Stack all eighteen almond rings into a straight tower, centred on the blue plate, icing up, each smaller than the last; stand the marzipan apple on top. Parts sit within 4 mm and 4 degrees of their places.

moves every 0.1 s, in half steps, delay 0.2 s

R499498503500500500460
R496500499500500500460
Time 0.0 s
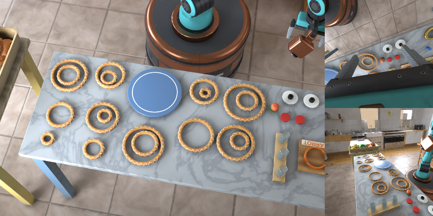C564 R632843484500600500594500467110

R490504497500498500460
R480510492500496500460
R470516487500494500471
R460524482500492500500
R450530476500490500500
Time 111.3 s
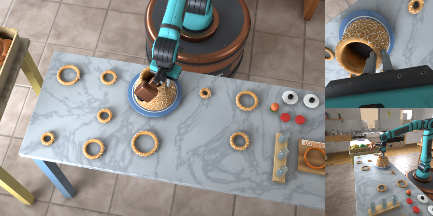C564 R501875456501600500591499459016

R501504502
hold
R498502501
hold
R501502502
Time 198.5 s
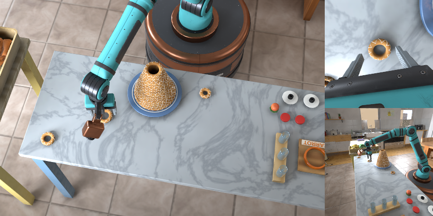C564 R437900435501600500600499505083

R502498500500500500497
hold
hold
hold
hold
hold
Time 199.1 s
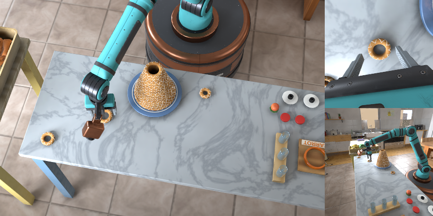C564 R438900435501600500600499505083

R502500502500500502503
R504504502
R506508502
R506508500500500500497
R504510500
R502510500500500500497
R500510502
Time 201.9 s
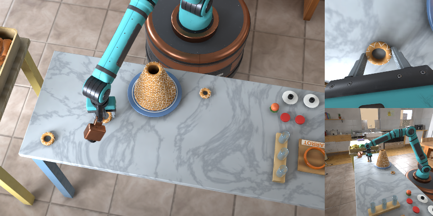C564 R438906435500600500600500505063

R502498502500500500497
R502498502500500500497
R502498502500500500497
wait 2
R502490500500500500497
R502480502
R502464502
R502450502
R502434500
R502420500
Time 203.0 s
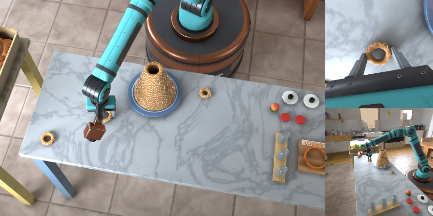C564 R438901435501600500600499505063

R500402500
R498388502
R500380502
R502380502500502500500
R502382500500506500500
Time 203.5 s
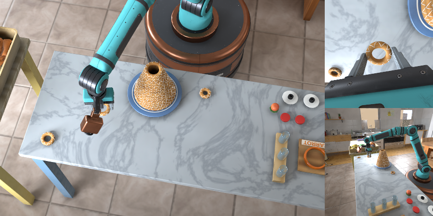C564 R438880435501600500600499505063

R504384502500512500500
R516386507500514500500
R532394515500514500500
R558416525500514500500
R579444538500514500500
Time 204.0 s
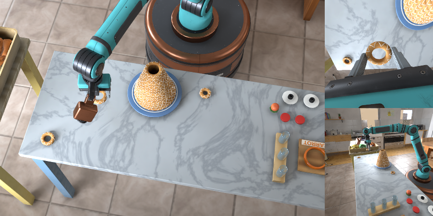C564 R439857436501600500600499498063

R597474547500514500500
R602492550500512500500
R606498554500512500500
R605498556500514500500
R607496558500514500500
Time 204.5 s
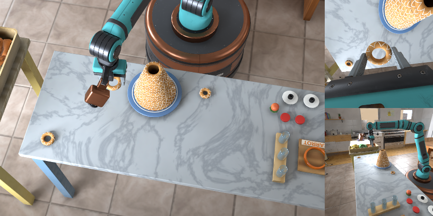C564 R457848444500600500599500488063

R606498556500514500500
R599498549500510500500
R587498543
R569500534
R553506527500502498500
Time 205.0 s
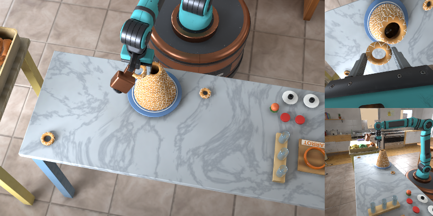C564 R480848456500600500598500478063

R533512519
R517516510
R507516504
R502512501
R501508504
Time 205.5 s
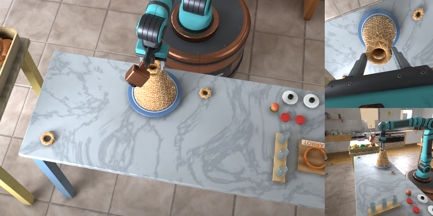C564 R489851461500600500597500477063

R501504504
R500502502
hold
hold
hold
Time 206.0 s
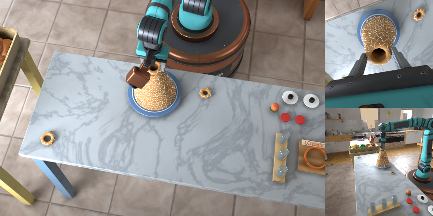C564 R490853461501600500597499477063

hold
R501502504
R501506504
R499508504
R499506502
hold
R502502501
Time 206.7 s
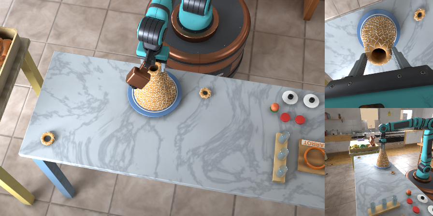C564 R489854461501600500597499477063

hold
R502502501
hold
R500502502
R500498502
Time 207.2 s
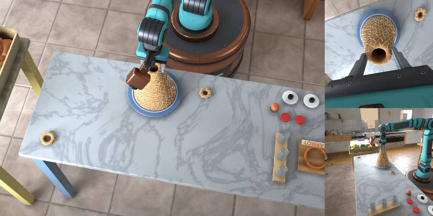C564 R490855461501600500597499477063

hold
hold
hold
hold
hold
R500498502500500500515
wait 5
R500490502500500500496
R500480502
R500466502
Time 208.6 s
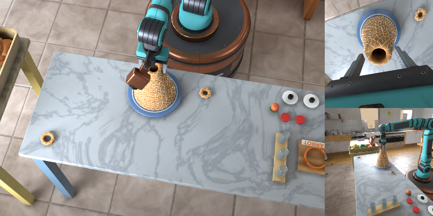C564 R490855461501600500597499477074

R496454499
R479448491
R457450482
R428468466
R407486457
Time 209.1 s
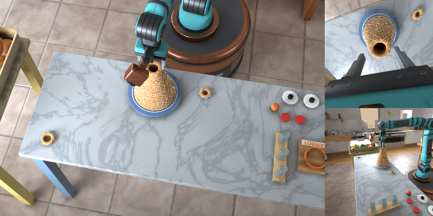C564 R486846460501600500597499477074

R398498452
R397502455
R397500457
R395500455
R394498451
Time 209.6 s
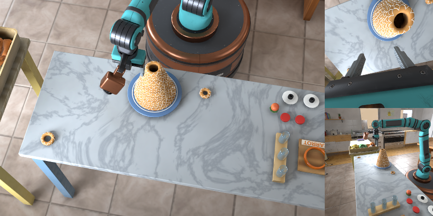C564 R465844449501600500597499477074

R395498449
R393496449
R393498449
R393498449
R395498447
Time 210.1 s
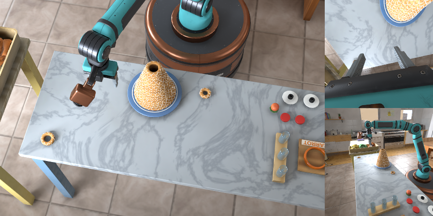C564 R440844438501600500597499477074

R395500447
R393502449
R394502451
R399498454
R419496462
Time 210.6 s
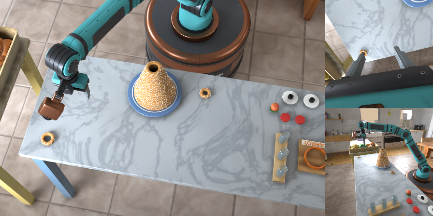C564 R413845425501600500597499477074

R435498470
R449498477
R454498478
R461500483
R475502490
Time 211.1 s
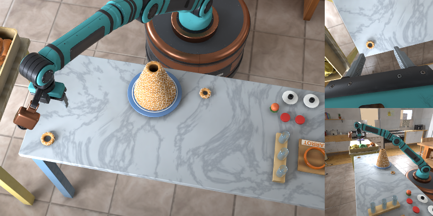C564 R400845419501600500597499477074

hold
hold
hold
R508500506
hold
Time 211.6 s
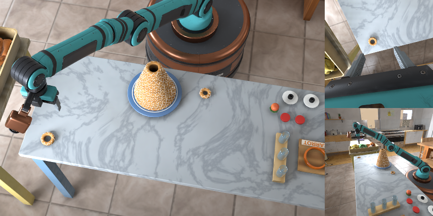C564 R396845417500600499597499477074

hold
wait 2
R503500503
R501500504
hold
R503500505
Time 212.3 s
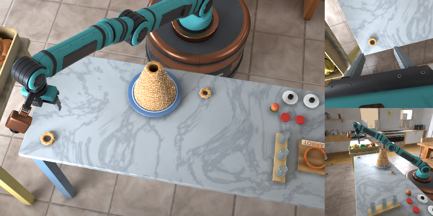C564 R396845417501600500597499477074

hold
hold
hold
R505500503500500502497
hold
R505498505500500500497
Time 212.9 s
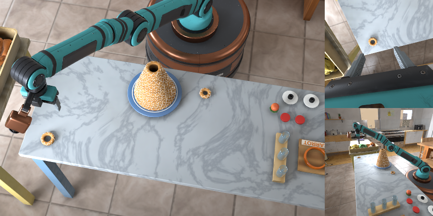C564 R396845417500600500597500477071

R505498505
R505498505500500500497
hold
R505500505500500500497
hold
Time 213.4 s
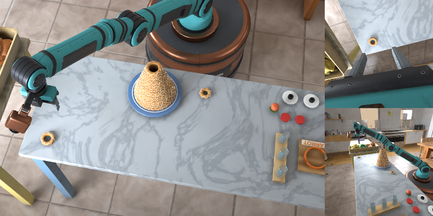C564 R396845416500600500597500477065

R503498505500500500497
hold
R505500503500500500497
R505500505
R505500505500500500497
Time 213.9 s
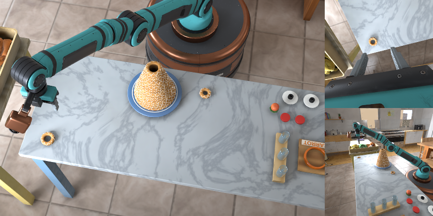C564 R396845417500600500597500477056

R505498505
R505498505500500500497
hold
R505500505500500500497
hold
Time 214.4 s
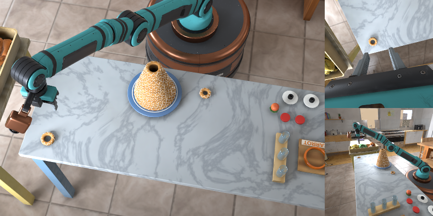C564 R396845417500600500597500477050

R505498505500500500497
R505498505
R505498505500500500497
hold
R505500503500500500497
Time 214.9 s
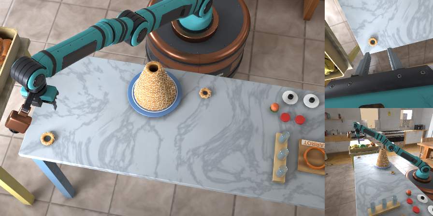C564 R396845417501600500597499477041

hold
R505500505500500500497
hold
R505498505500500502497
hold
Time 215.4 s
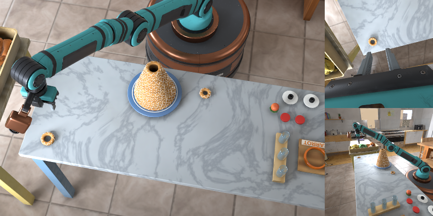C564 R396845417501600500597499477035

R505498505500500500497
hold
R503500505500500500497
hold
R505500503500500500497
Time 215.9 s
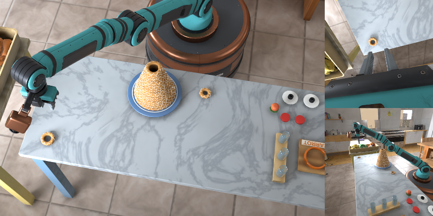C564 R396845417500600500597500477026

hold
R505498505500500500497
hold
R505498505500500500497
hold
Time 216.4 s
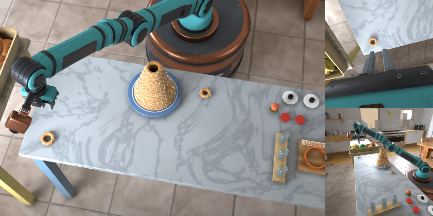C564 R396845417500600500597500477017

R505500505500500500497
hold
R505498505500500500497
R505498505
R505498505500500500497
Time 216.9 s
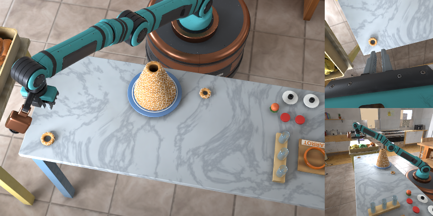C564 R396845417500600500597500477011

hold
R505500505500500500497
hold
hold
hold
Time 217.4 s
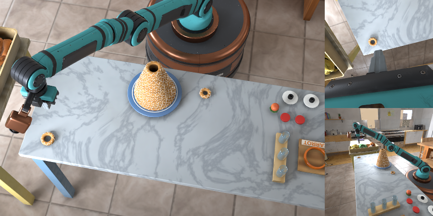C564 R396845417501600500597499477000

hold
R505496505
R507494504499500502500
hold
hold
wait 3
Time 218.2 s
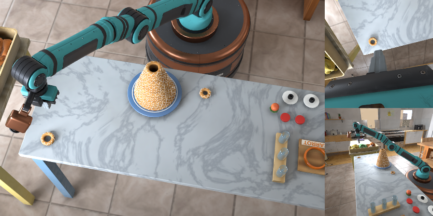C564 R396845417500600500597500477000

R505502505
R503506505
R505506505
R503506503
hold
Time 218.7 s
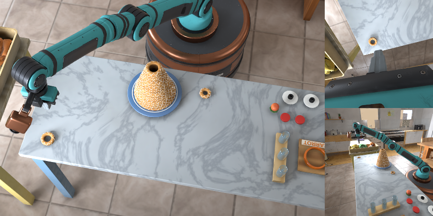C564 R396845417500600499597500477000

hold
hold
hold
hold
hold
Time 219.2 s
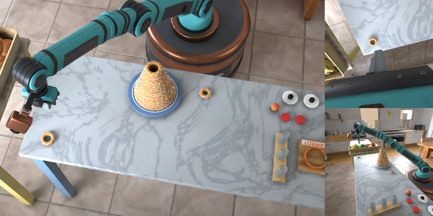C564 R396846417500600499597500477000

hold
R505498505
hold
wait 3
R503504503500500500540
R502512501500500500540
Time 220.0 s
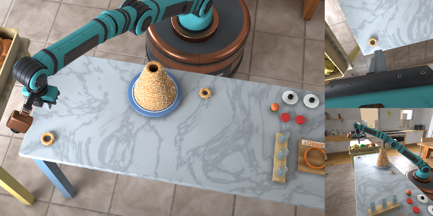C564 R396847417500600499597500477000

R500526498500500500540
R495540495500500500540
R491554496500500500528
R489566497
R485578496
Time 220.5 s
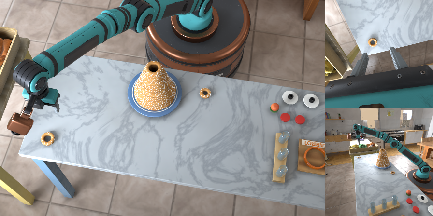C564 R395852416500600500597500477074

R477590491
R470596487
R465596484
R462596480
R462594480
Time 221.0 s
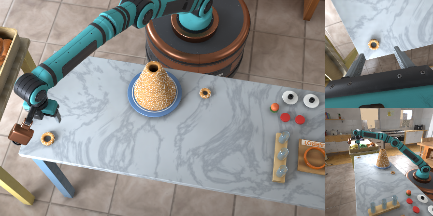C564 R389874414500600500597500477074

R470584485
R479574491
R489560497
R494550499
R498536500
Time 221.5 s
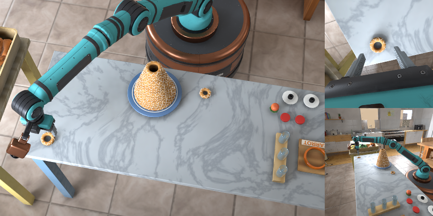C564 R382892410500600500597500477074

R500524502
R502510501
hold
hold
hold
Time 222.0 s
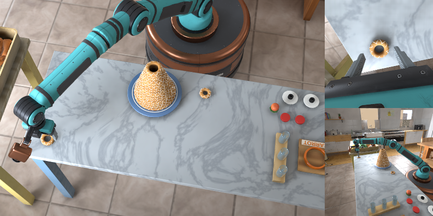C564 R382899410500600500597500477074

hold
hold
R502496500
hold
R502496500
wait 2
R502498501
R502502501
R504508501
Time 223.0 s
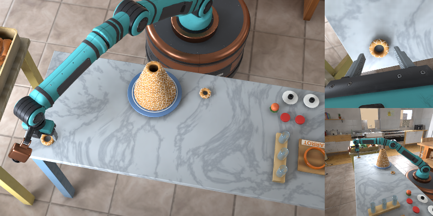C564 R382899410500600500597500477074

R504510501
R504510501
R502508501
R502508501
R502510501
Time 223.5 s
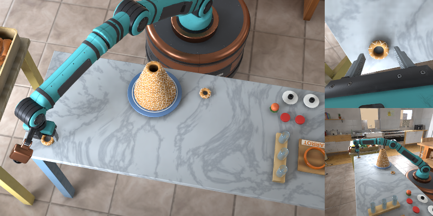C564 R382902410500600500597500477074

R502510501
R502512501
R502512501
R502512501
hold
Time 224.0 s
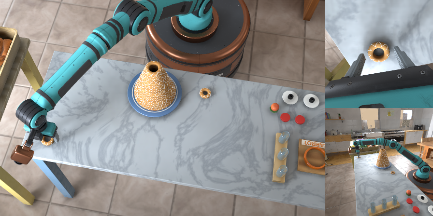C564 R382905410500600500597500477074

R502502501
hold
hold
hold
R502496501500500500497
hold
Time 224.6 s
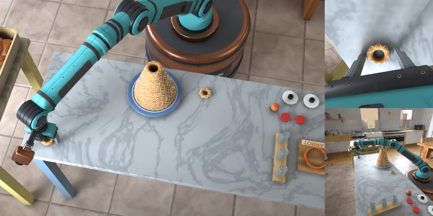C564 R382906410500600500597500477074

R502496501500500500497
hold
R502496501500500500497
hold
R502496501500500500497
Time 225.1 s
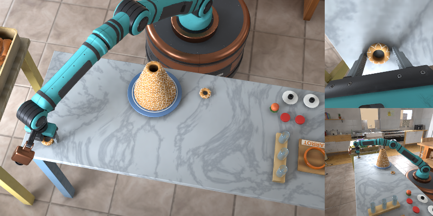C564 R382906410500600500597500477065

hold
R502498501498500500497
hold
R500496502500500502497
hold
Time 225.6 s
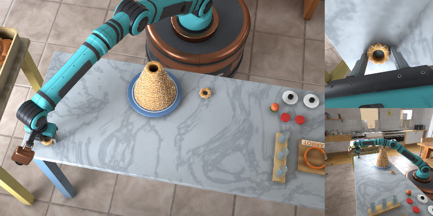C564 R382906410500600499597499477059

R502496500500500500497
hold
R502496501500500500497
R502496501500500500497
hold
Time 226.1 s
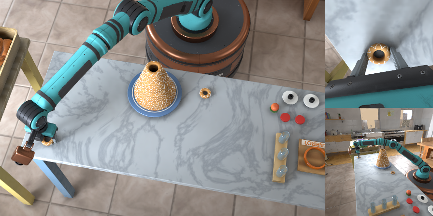C564 R382906410500600500597500477057

hold
R502488501500500500497
R503478503
R503462503
R503448503
R505432503
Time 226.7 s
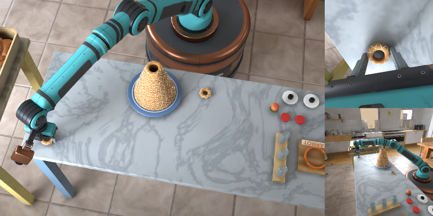C564 R382904410500600499597499477057

R512420507
R533408517
R554404526500498502500
R574408535
R586416541500496500500
